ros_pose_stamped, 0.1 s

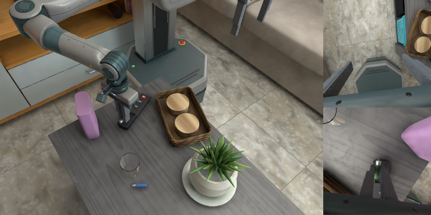R 435 -543 76, 1 0 -100, -96 -28 -1, 13. L 519 -51 333, 0 0 -100, 0 -100 0, 128. Camera 944 -759 836, -48 37 -79, 60 80 1
right_pose: {position: {x: 0.4347, y: -0.5430, z: 0.0763}, orientation: {x: -0.799, y: 0.602, z: -0.007, w: 0.003}}
right_gripper: {position: 0.0126}
left_pose: {position: {x: 0.5192, y: -0.0514, z: 0.3332}, orientation: {x: -1.000, y: 0.000, z: 0.001, w: 0.001}}
left_gripper: {position: 0.1280}

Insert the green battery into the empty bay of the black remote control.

right_pose: {position: {x: 0.4136, y: -0.5212, z: 0.0540}, orientation: {x: -0.841, y: 0.541, z: 0.003, w: 0.003}}
right_gripper: {position: 0.0004}
left_pose: {position: {x: 0.5194, y: -0.0515, z: 0.3331}, orientation: {x: -1.000, y: 0.000, z: 0.001, w: 0.001}}
